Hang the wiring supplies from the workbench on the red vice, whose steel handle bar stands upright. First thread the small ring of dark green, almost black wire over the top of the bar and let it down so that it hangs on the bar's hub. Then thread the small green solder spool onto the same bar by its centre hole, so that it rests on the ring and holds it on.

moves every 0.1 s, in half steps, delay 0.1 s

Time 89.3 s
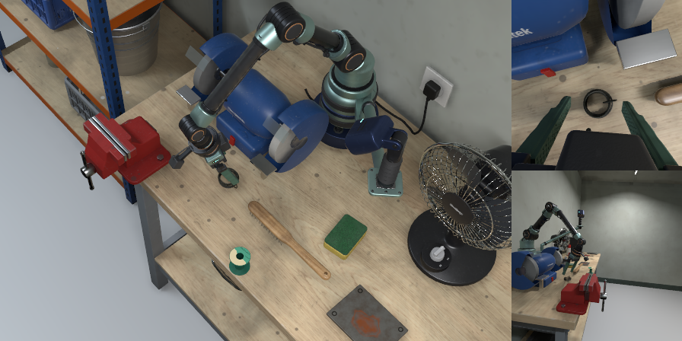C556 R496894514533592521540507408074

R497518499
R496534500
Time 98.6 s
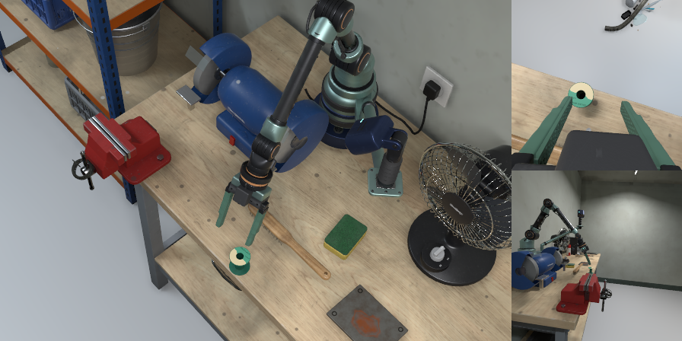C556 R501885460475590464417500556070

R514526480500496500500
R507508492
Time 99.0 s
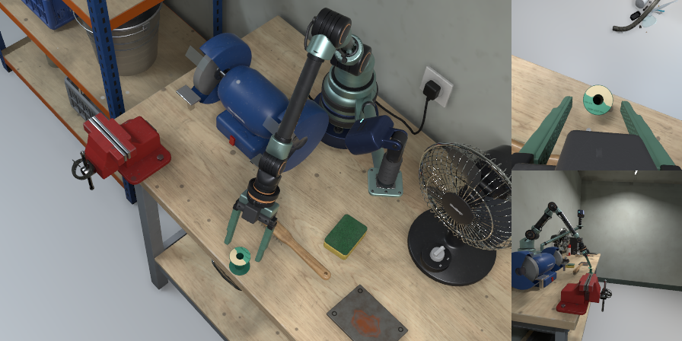C556 R505892455477590463415500552070

R496512498
R493524495500502500500
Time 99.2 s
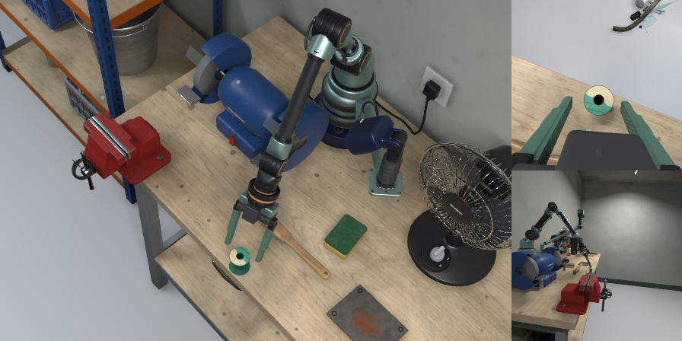C556 R505891455477590462415500552070

R492528493
R492524491
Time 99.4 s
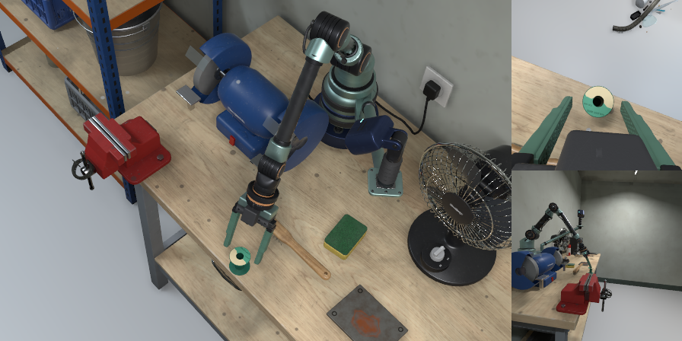C556 R504894455477590463415500553070

R492524491
R495522491
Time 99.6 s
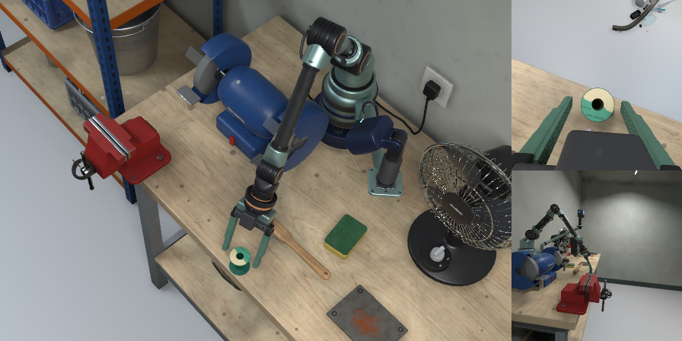C556 R503897454477590463415500553070

R497512495
R499504498500500500500
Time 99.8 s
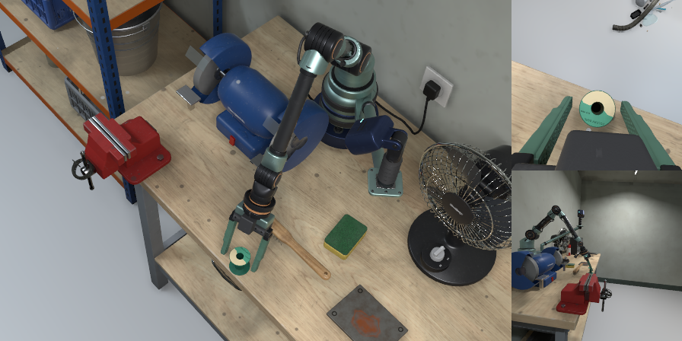C556 R503900453477590463415500553070

hold
R500500500500500500496
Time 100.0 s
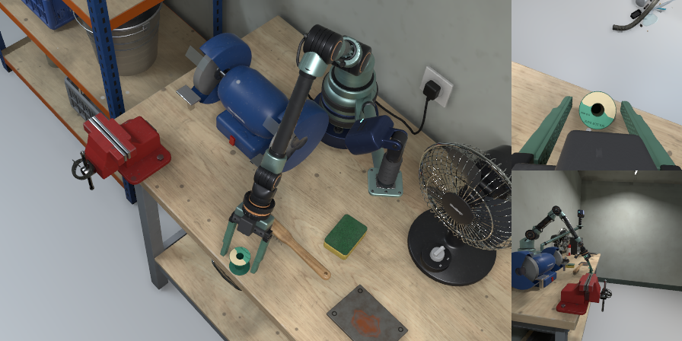C556 R502900452477590463415500553070

hold
hold
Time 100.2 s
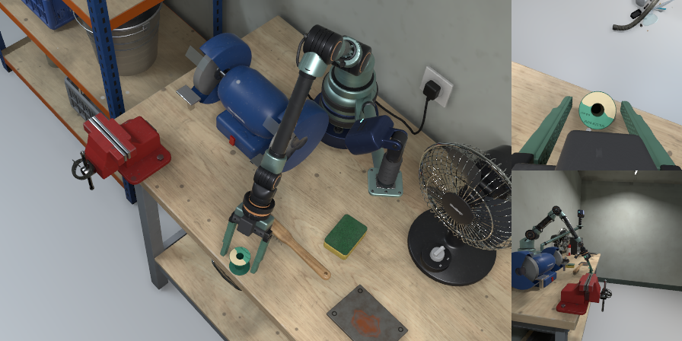C556 R502900453477590463415500553070

R500500500500500500496
hold
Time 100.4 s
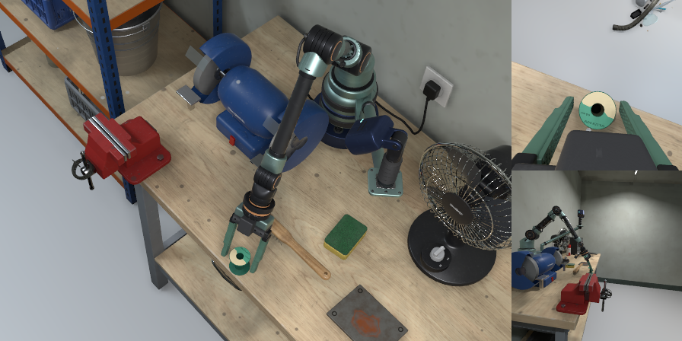C556 R502900452477590463415500553066

R500500500500500500496
hold
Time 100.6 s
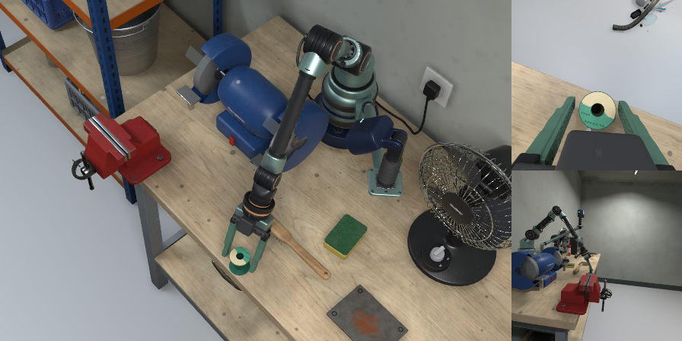C556 R502900452477590463415500553062

R500500500500500500496
hold
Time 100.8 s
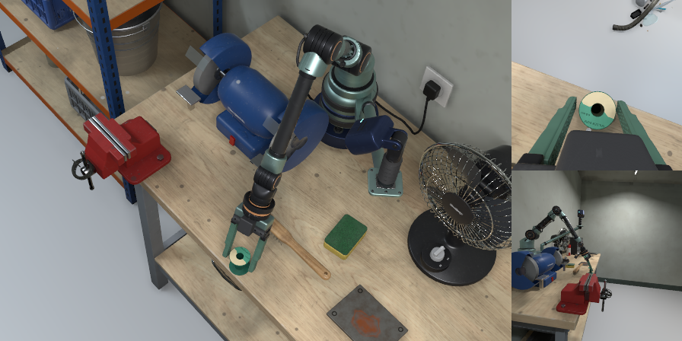C556 R502900452477590463415500553058

R500500500500500500496
hold
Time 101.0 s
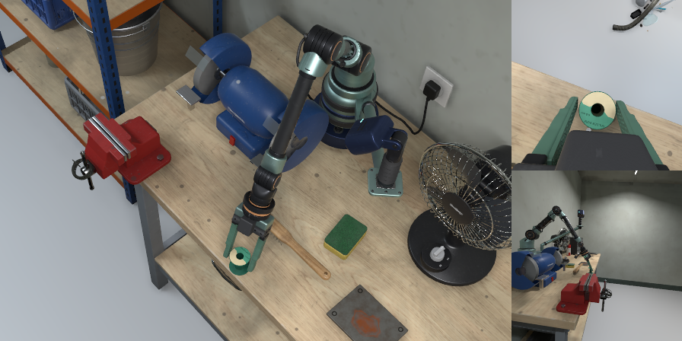C556 R502900452477590463415500553054

R500500500500500500496
hold
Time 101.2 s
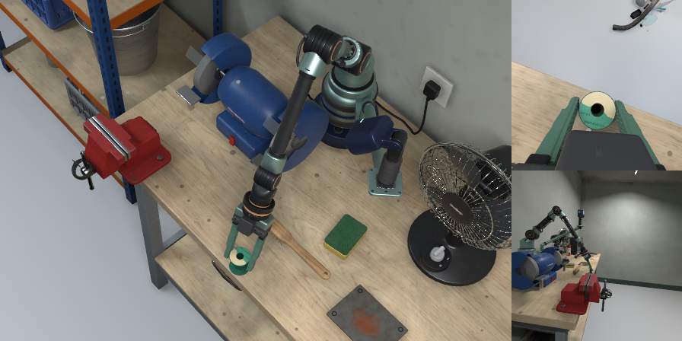C556 R502900452477590463415500553050

R500500500500500500496
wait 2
R500496500
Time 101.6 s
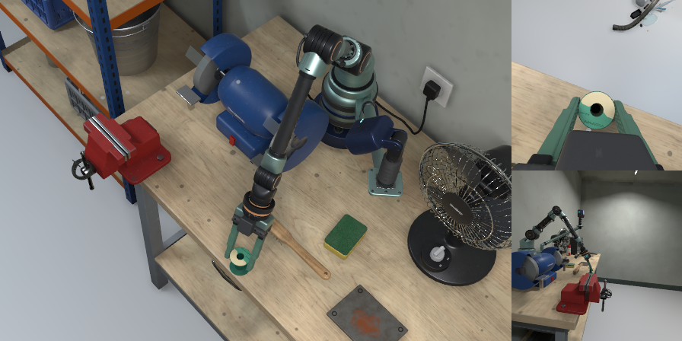C556 R502900452477590463415500553048

R500476500
R500456500
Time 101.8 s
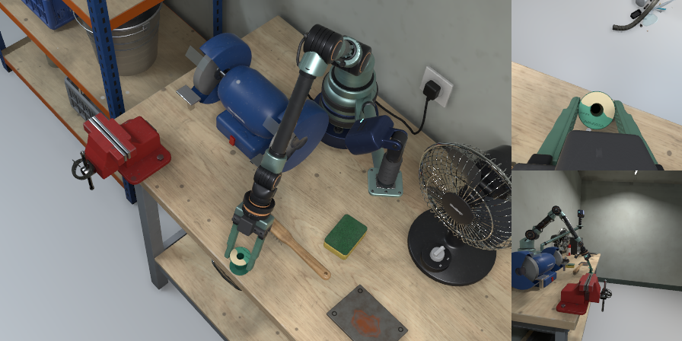C556 R502899453477590463415500553048

R500450500
R501454502
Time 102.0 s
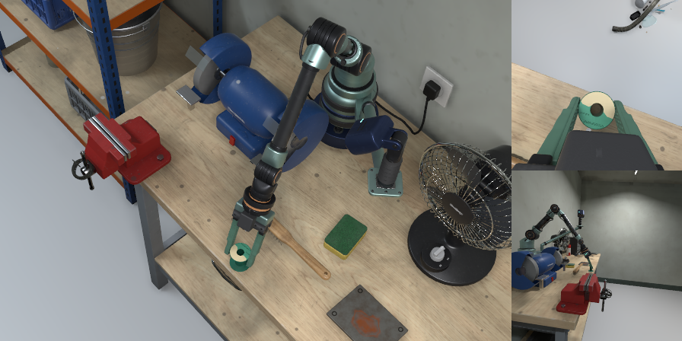C556 R502894452477590463415500553048

R501472502
hold
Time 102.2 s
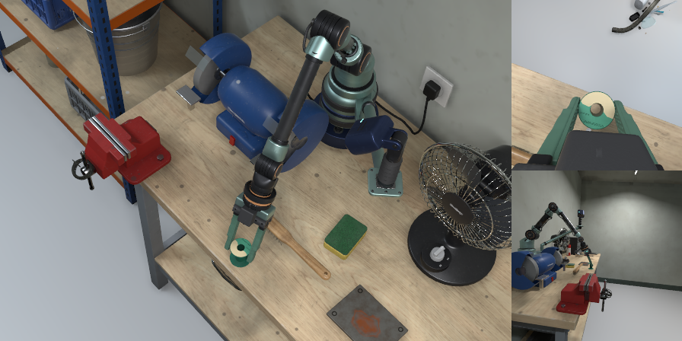C556 R502889453477590463415500553048

hold
hold
R479486512500506500500
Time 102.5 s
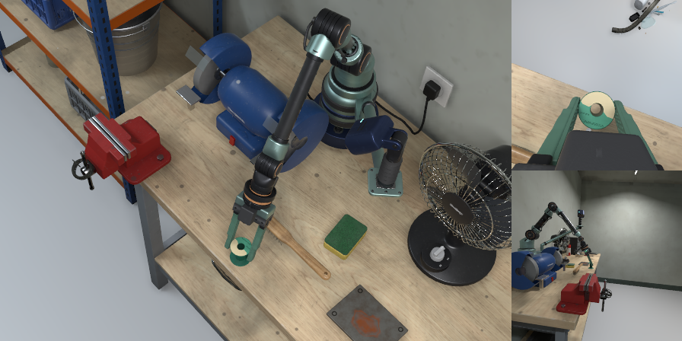C556 R503889453477590463415500553048

R455470526500512500500
R427462542500518500500
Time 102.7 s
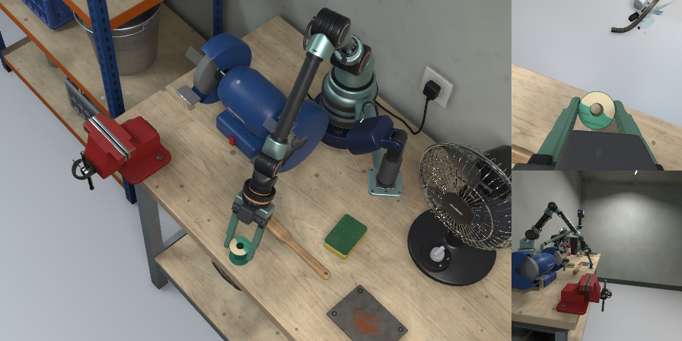C556 R501888454476590463416500554048

R404462557500524500500
R394462565500526500500
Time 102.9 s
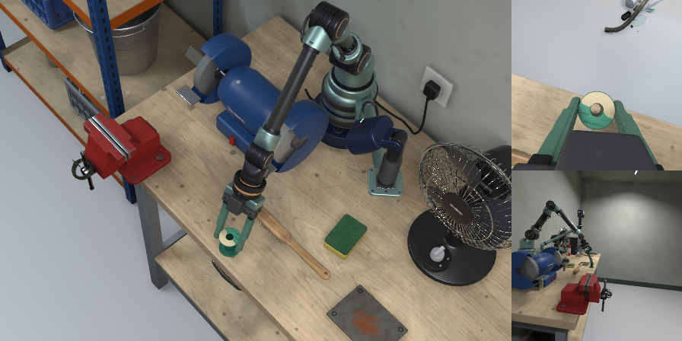C556 R493883458474590465420500560048

R390464570500526500500
R386464570500528500500
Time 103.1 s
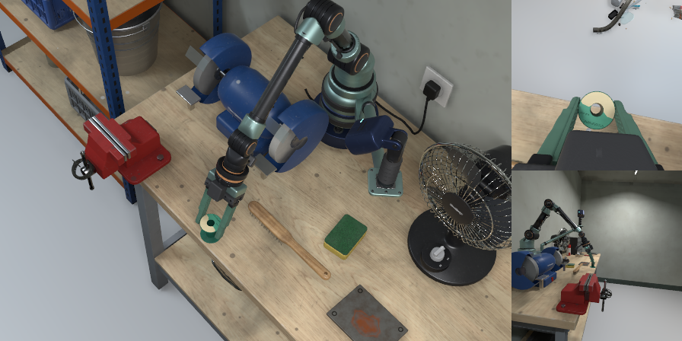C556 R482879464471590468426500567048

R386466570500526500500
R387468572501524502500
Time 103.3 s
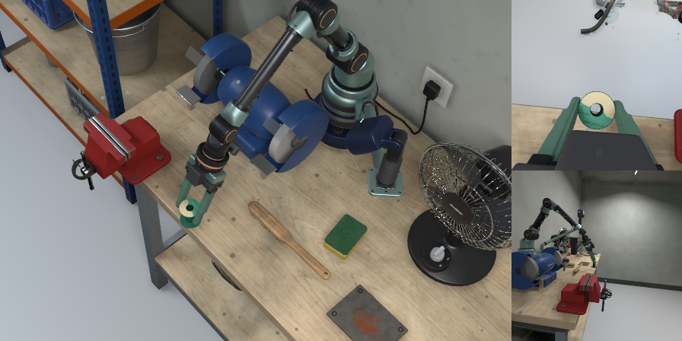C556 R470875471468590471434500575048

R385470573501524502500
R388472571500524500500
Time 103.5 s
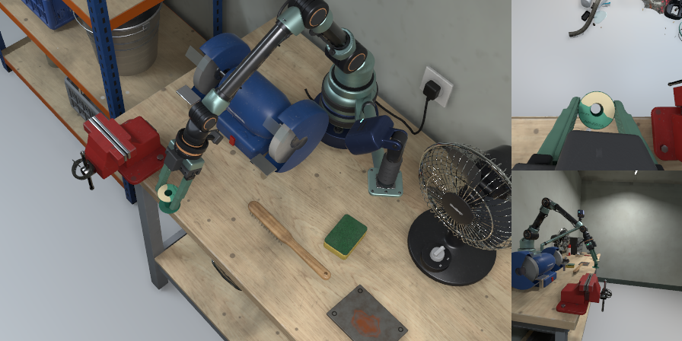C556 R458872479465590474441500581048

R389472573500524500500
R391472572499522503500
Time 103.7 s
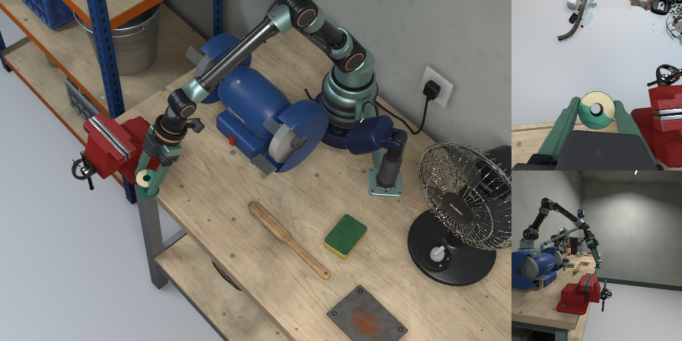C556 R446869486463590478449500586048

R390474570499520503500
R390476570501518502500
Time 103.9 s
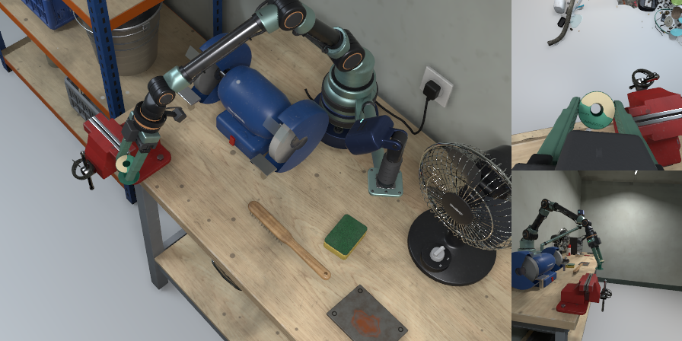C556 R434866493461590481456500590048

R397478566501516502500
R417486552499514503500
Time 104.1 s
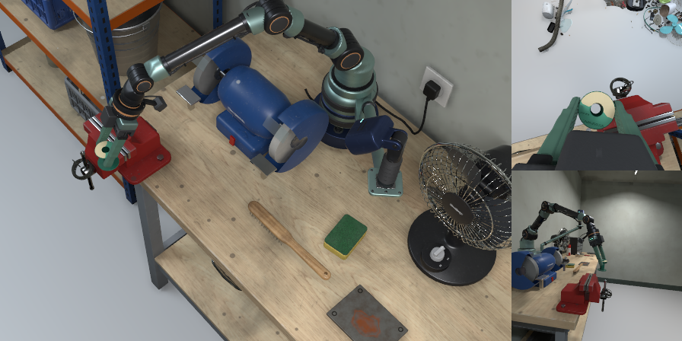C556 R422863500460590484462500593048

R441494538498510501500
R469496522
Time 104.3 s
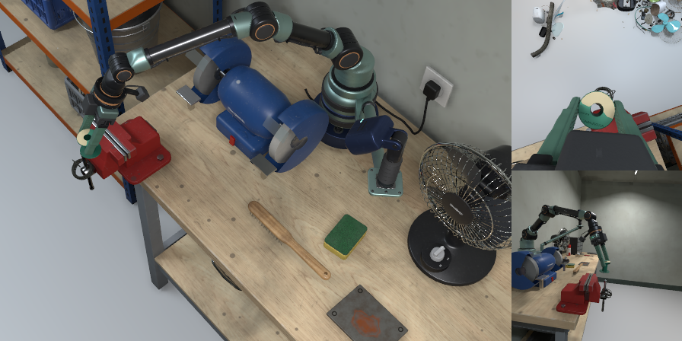C556 R413861506459590486468500595048

R490498506
hold
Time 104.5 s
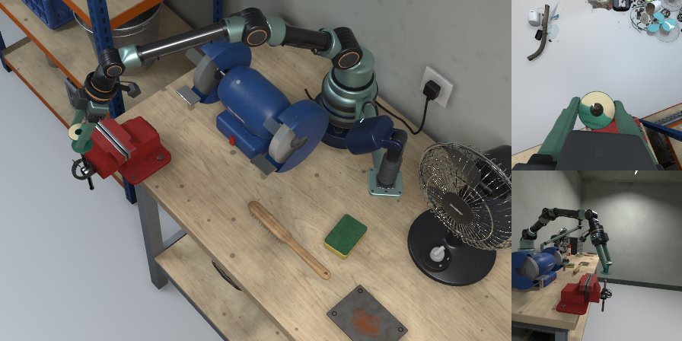C556 R409861509459590487470500595048

R500500500500500500500
R500504500
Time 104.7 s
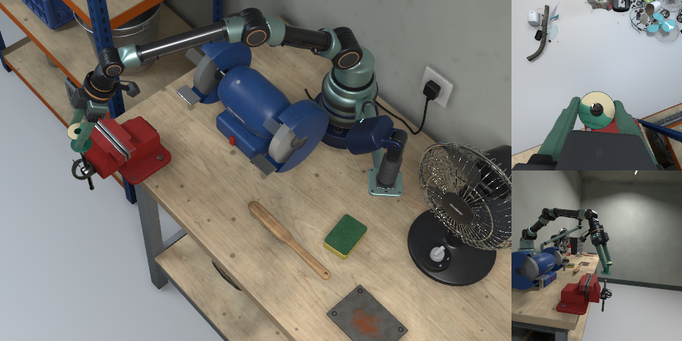C556 R408861509458590487470500595048

R497518499
R497534499
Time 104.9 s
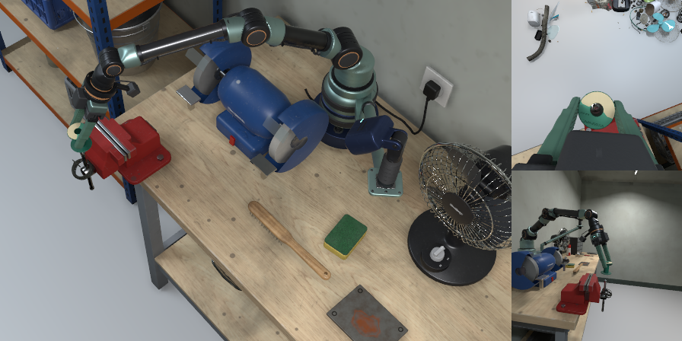C556 R408861509458590487470500595048

R497536499
R497530499
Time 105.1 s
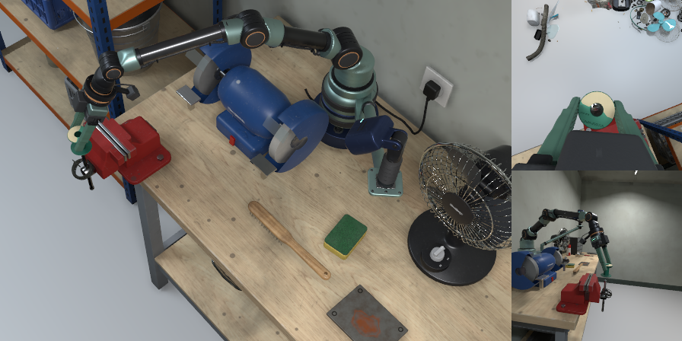C556 R408865509459590487470500595048

R500528500
R500528500
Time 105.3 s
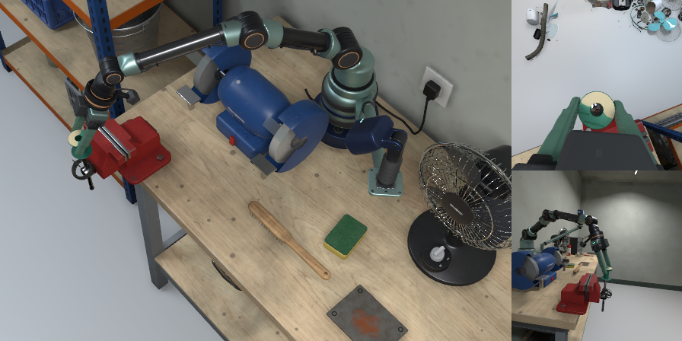C556 R408868509458590487470500595048

R500528500
R499530498
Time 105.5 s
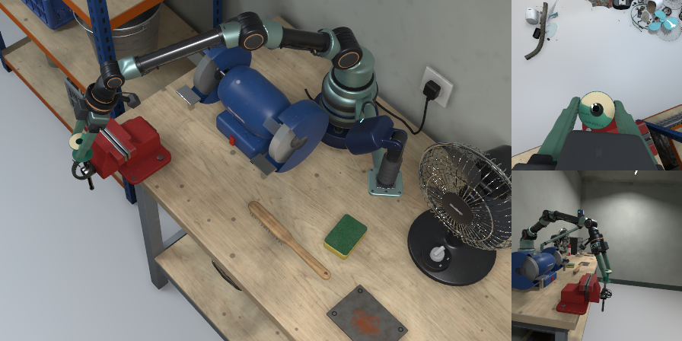C556 R408871509458590487470500595048

R499530498
R500528500
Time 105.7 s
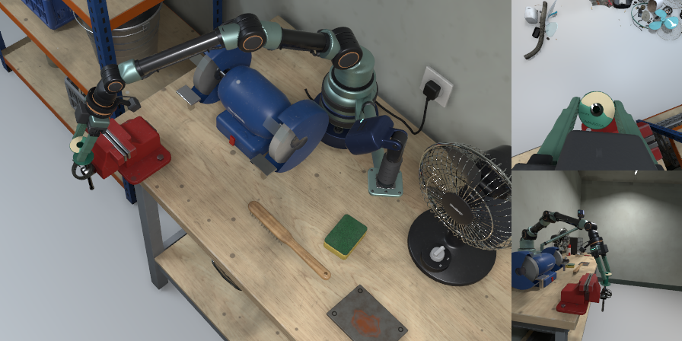C556 R408875509458590487470500595048

R500516500
hold
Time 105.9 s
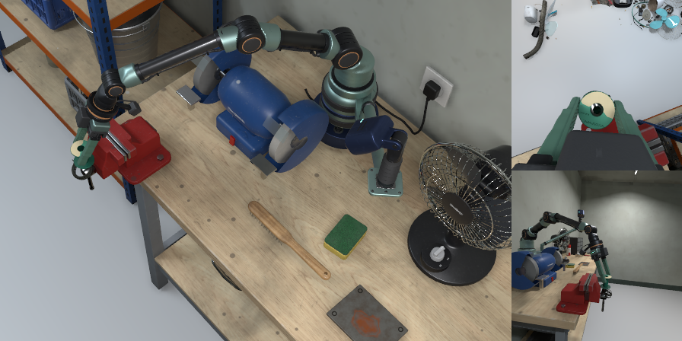C556 R408878509458590487470500595048

hold
hold
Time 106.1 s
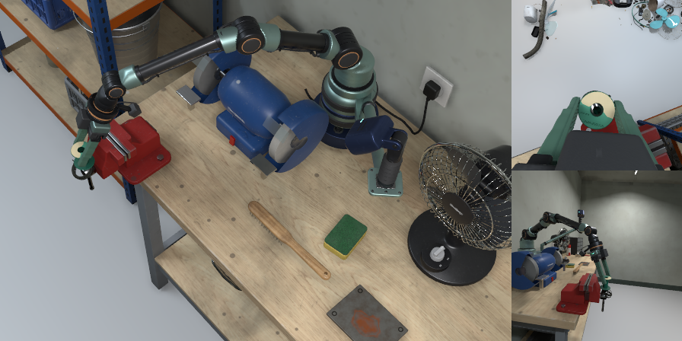C556 R408879509458590487470500595048

R500500500500500500518
hold
hold
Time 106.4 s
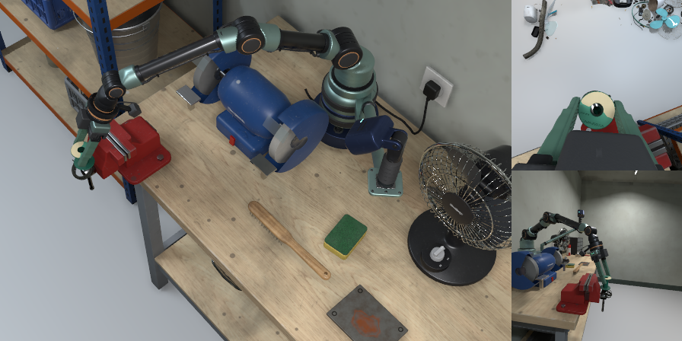C556 R408879509458590487470500595050

hold
R505486501
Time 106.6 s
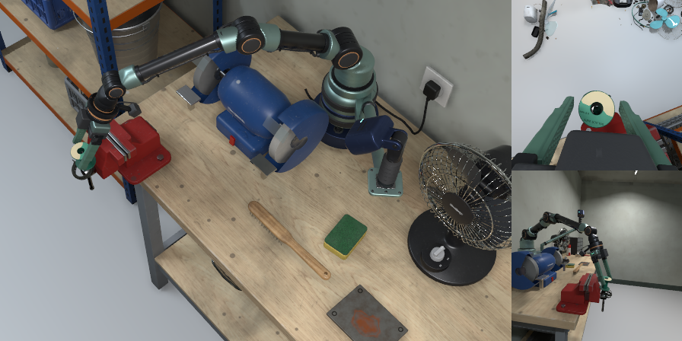C556 R408879509458590487470500595066

R515462505
R523434508
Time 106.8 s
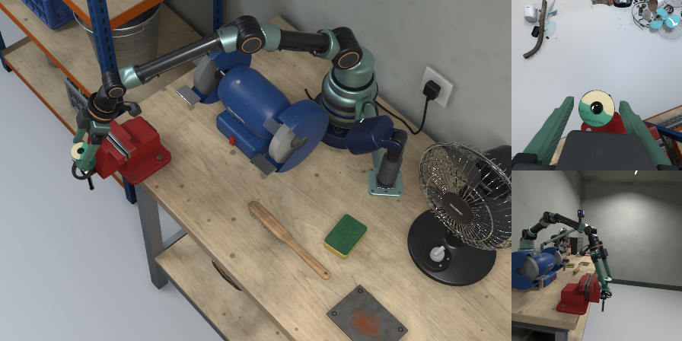C556 R408877509458590487470500595066

R532414512
R534412511
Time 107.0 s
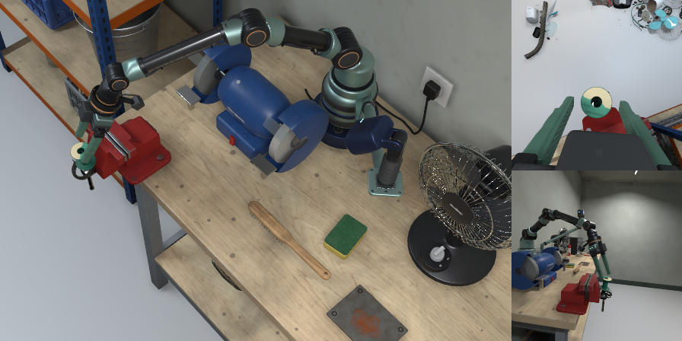C556 R411870510458590487470500595066

R528428509
R518454503
